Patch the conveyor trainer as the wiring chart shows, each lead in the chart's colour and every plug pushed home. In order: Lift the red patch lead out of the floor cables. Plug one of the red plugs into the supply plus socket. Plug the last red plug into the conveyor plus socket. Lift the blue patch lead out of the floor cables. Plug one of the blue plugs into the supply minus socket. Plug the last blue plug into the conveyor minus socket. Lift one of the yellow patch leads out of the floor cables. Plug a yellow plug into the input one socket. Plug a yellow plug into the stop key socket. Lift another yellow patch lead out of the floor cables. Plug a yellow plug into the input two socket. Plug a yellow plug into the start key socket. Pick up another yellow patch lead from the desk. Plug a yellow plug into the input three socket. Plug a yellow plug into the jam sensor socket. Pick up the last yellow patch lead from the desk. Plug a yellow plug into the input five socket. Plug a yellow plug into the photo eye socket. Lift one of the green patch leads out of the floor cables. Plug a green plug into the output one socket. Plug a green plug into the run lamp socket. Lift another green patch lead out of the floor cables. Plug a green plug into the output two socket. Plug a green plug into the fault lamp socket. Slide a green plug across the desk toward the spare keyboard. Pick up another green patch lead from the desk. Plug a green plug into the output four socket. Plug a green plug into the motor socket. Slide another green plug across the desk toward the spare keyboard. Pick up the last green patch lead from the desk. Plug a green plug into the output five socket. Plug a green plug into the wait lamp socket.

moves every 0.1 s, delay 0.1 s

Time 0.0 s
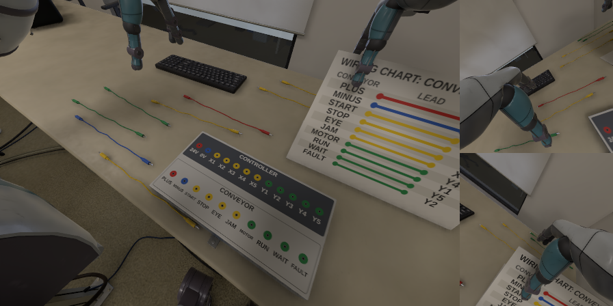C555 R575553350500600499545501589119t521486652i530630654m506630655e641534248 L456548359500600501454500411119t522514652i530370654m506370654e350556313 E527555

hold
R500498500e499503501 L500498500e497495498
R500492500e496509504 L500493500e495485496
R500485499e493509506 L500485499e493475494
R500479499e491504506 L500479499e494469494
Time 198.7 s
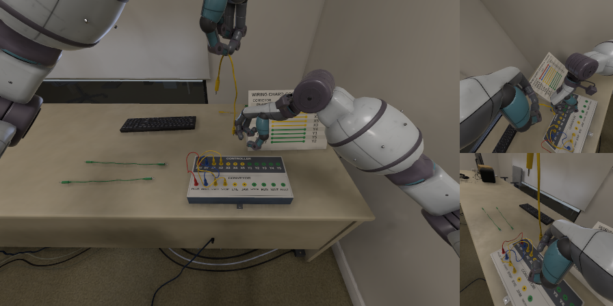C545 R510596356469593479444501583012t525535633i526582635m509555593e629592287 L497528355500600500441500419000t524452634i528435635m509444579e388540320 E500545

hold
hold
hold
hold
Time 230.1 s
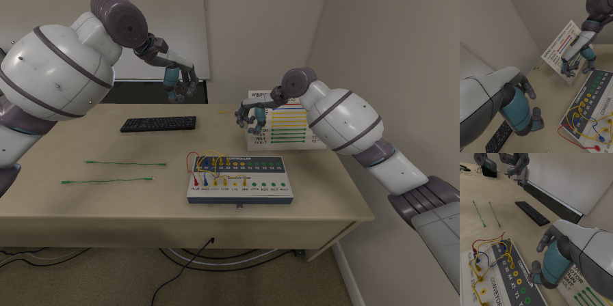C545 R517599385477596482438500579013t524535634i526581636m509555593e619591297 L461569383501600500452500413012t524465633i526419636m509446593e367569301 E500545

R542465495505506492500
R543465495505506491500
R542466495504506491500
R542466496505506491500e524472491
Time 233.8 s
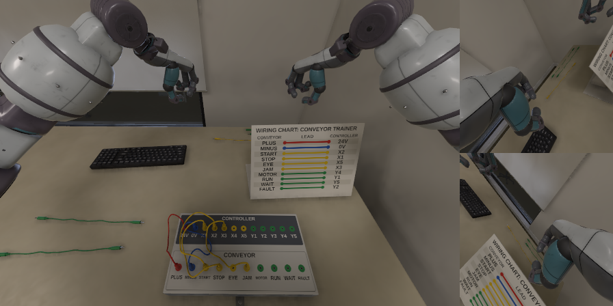C545 R556570381500600500454500589013t524535634i526581636m509555593e639570287 L461569383500600499452500413012t524465633i526419636m509446593e367569300 E500545

hold
hold
L502504503
L506509506500499500500
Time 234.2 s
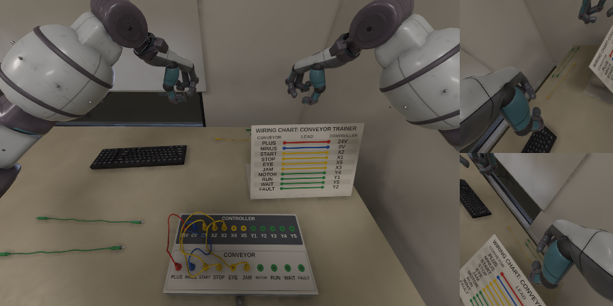C545 R556570381500600500454500589013t524535634i526581636m509555593e639570288 L462569384500600500452500412012t524465633i526419636m509446593e367569301 E500545

L512517511500497500500
L517525516500496500500
L521533522500495500500
L525537525500495500500
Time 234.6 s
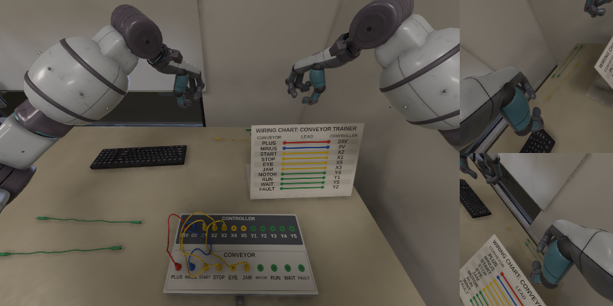C545 R556570381501600500454500589013t524535634i526581636m509555593e639570288 L467576389501600499455500411012t524465633i526419636m509446593e371572303 E500545

L526539526501494501500
L527539526501494501500
L527539526501494500500e526514512
L527539526501494500500
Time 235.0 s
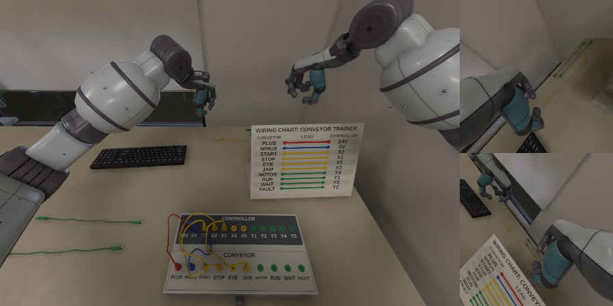C545 R556570381501600500454500589013t524535634i526581636m509555593e639570288 L478592399500600499463499407012t524465633i526419636m509446593e382578308 E500545

L526539526501494500500
L527539526501494500500
L526539526502494500500
L527540526502495500500
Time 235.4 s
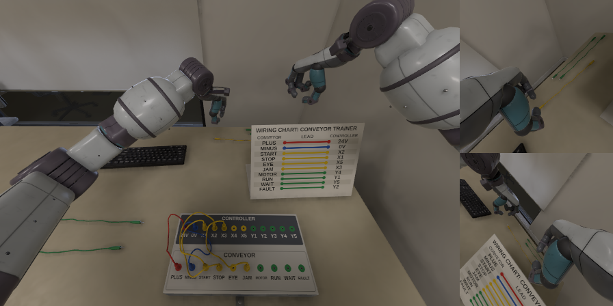C545 R556569381501600500454500589013t524535634i526581636m509555593e639570288 L490610412500600499472499404012t524465633i526419636m509446593e398586314 E500545

L527540526501495501500
L527539526501494501500e536509509
L527539526502494500500e536508508
L525539525502494500500e537508506
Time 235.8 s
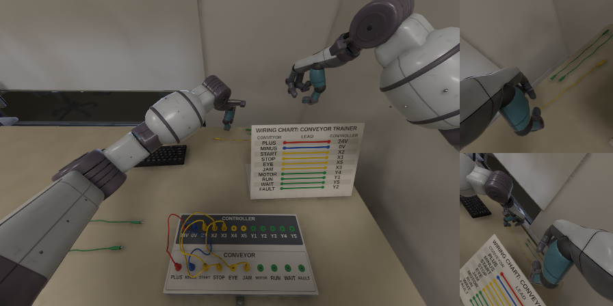C545 R556570381501600500454500589013t524535634i526581636m509555593e639570288 L501626423500600499479499402012t524465633i526419636m509446593e413590318 E500545

L522540522501495500500e536509504
L519540518501496500500e532510502
L513538513502497500500e524511500
L508532508502498500500
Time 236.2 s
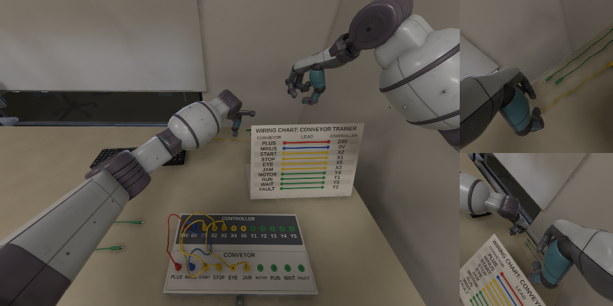C545 R556570381501600500454500589013t524535634i526581636m509555593e639570288 L509641430500600498485499401012t524465633i526419636m509446593e425592320 E500545

L503522504
L500514501
hold
L499503499
